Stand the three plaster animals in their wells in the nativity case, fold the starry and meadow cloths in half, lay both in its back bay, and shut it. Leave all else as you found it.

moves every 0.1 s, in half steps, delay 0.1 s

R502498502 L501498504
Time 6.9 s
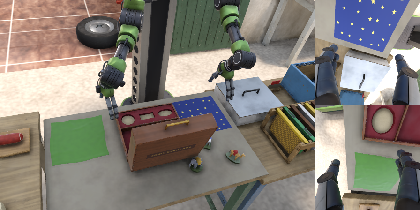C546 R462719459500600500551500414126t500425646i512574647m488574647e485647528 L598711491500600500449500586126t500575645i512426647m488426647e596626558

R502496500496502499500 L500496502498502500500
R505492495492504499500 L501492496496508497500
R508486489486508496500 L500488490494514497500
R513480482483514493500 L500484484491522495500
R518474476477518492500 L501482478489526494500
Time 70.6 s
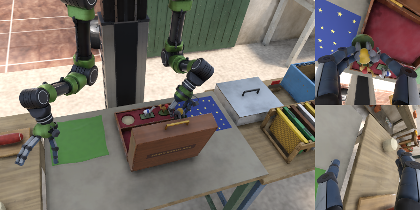C546 R409718383487564424441434453126t500425646i512574647m488574647e432701493 L542718454493600499416494445054t500538645i512466647m488467647e539701539

L385500469510520512500
L385498469510520512500
L391500469512518512500
L399500475512518512500
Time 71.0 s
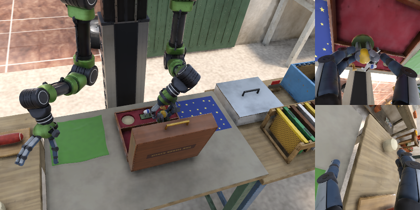C546 R409718383487564424441434453126t500425646i512574647m488574647e432701493 L523719449488599507411492455054t500538645i512466647m488467647e540701531

L406500482512518512500
L408500494510518512500t500491499i500509498
L408502508510516512500t500493499i500508499m500506499
L408502522513514510500t500494499i500506499m500506499
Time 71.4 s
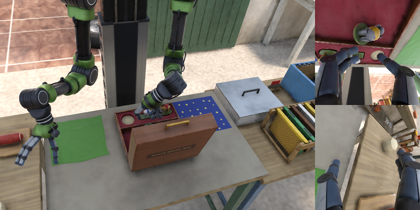C546 R409718383487564425441434453126t500425646i512574647m488574647e432701493 L505719446483597516407490464040t500530644i512472646m488474646e539700522

L410502531513514510500t500498502i500502502m500503501
L426504537513514510500t500498502i500502502m500502501
L443508540511512510500i500502501m500503501
L466514539509508507500t500496500i500504500m500504500
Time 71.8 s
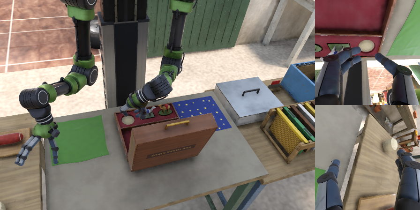C546 R409718383487564424441434453126t500425646i512574647m488574647e432701493 L490720450480595525405487472031t500526645i512477646m488478646e536700520

L481518534t500495500i500505500m500505500
L490518527502502502500t500495500i500505500m500505500
L493514519t500495500i500505500m500504500
Lt500495500i500505500m500505500
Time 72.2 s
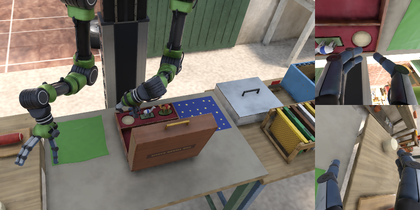C546 R409718383487564424441434453126t500425646i512574647m488574647e432701493 L485722456478593530404485475021t500521645i512481647m488483646e536700523

Lt500495500i500505500m500505500
L502500502t500495500i500505500
Lt500495500i500505500m500505500
Lt500495500i500505500m500505500
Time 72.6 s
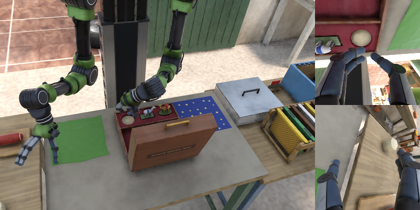C546 R409718383487564424441434453126t500425646i512574647m488574647e432701493 L484723457478593530404485475010t500515645i512487647m488488646e536700524

Lt500495500i500505500m500505500
Lt500499500i500499500m500499500
L502494500498498498500t500502500i500497500m500496500
L505484497495496495500t500501500i500498500m500498500
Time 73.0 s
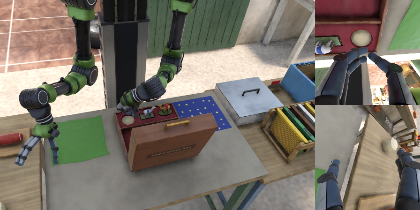C546 R409718383487564424441434453126t500425646i512574647m488574647e432701493 L484723457478593530404485475001t500510646i512492647m488492647e536700524

L508472489489492492500t500509500i500491500m500491500
L511462481483488489500t500504500i500498500m500497500
L516460472480484485500t500509500i500491500m500491500
L523462467476482482500t500507500
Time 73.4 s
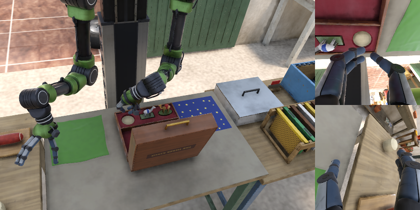C546 R409718383487564424441434453126t500425646i512574647m488574647e432701493 L485720455480595524405488472013t500516646i512485647m488486646e536700524

L528470464474482482500t500509500i500490500m500490500
L530478460472484482500i500494500m500494500
L533484456472486482500t500507500i500492500m500492500
L538486451472486482500t500504500i500496500m500496500
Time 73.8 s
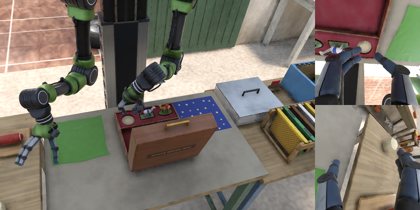C546 R409718383487564424441434453126t500425646i512574647m488574647e432701493 L489714448489599508407493463030t500525646i512477647m488477647e536700523

L542490452472486482500t500508500i500491500m500491500
L546492452474486484500t500503500i500498500m500497500
L542496462478490487500t500508500i500491500m500491500
L535496471483492489500t500508500i500492500m500492500
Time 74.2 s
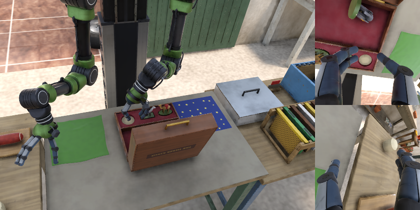C546 R409718383487564424441434453126t500425646i512574647m488574647e432701493 L497713439500600492410496456044t500532646i512470647m488470647e536700523

L523498483489494492500t500507500
hold
hold
hold
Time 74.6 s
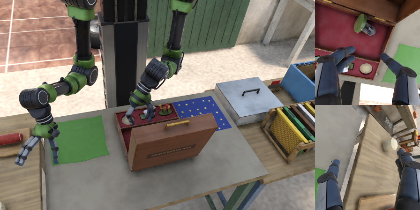C546 R409718383487564424441434453126t500425646i512574647m488574647e432701493 L501712434505599484412497453058t500539646i512463647m488463647e536700523

hold
R502492502 L499494504
R502478502e500482498 L501480504e500482500
R502460502e500464498 L502462502e500464500
R502444502e498450498 L502444502e500450498
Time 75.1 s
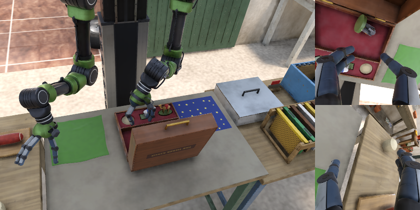C546 R409717383487564424441434453126t500425646i512574647m488574647e432700493 L501711434505599484412497453059t500539646i512463647m488463647e536700523

R502436502e499448496 L500436502e499446496
R502438502e499448496 L500438502e499448496
R500444502e500448498 L500446502e500448498
R500450502e500448500 L502450502e500448502
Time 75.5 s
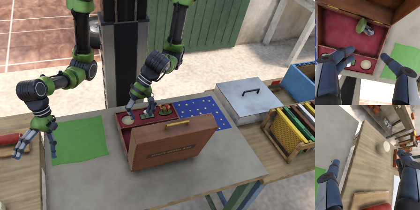C546 R409707383487564424441434453126t500425646i512574647m488574647e432691492 L501701434505599484412497453059t500539646i512463647m488463647e536691523

R500452502e500448502 L502454502e501448504
R501464504e501452504 L502462502e503452507
R501480504
hold
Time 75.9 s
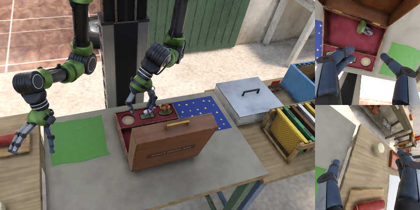C546 R409700383487564424441434453126t500425646i512574647m488574647e432682493 L501694434505599484412497453059t500539646i512463647m488463647e536682523

R502496502
hold
hold
hold
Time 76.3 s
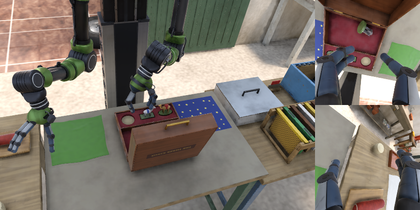C546 R409699383487564425441434453126t500425646i512574647m488574647e432681493 L501693434505599484412497453059t500539646i512463647m488463647e536680523

B498500500
B488500500
B473500500
B464500501
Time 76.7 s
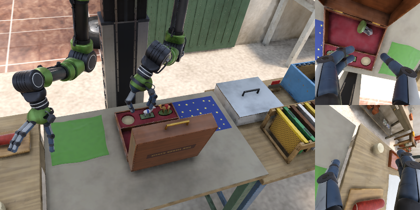C546 R409699384487565425441434453126t500425646i512574647m488574647e432681495 L501693435505599484412497453059t500539646i512463647m488463647e535680525

B465500501
B477500500
hold
hold
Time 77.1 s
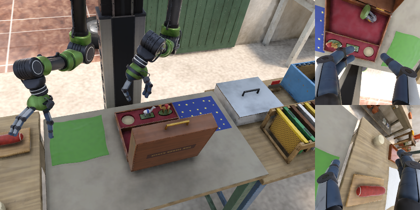C546 R404697400488564424441433454126t500425646i512574647m488574647e428681508 L496691451506598483412497453059t500539646i512463647m488463647e531680538

hold
hold
hold
hold
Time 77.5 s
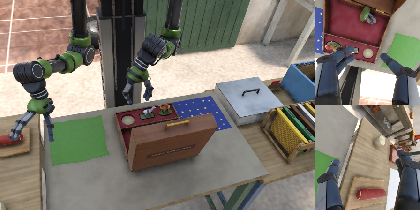C546 R405699395487565425442434453126t500425646i512574647m488574647e427681507 L497693447505599485412497453059t500539646i512463647m488463647e531680537

hold
hold
hold
hold
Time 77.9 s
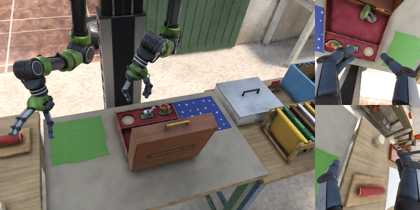C546 R404698398487564424441434454126t500425646i512574647m488574647e427681508 L496692450506599484412497453059t500539646i512462647m488463647e531680538

hold
hold
R509494505496494501500t500501500i500499500m500499500 L507496507
R520492503493488503500t500505502i500496501m500496501 L515498506500498500500t500499500
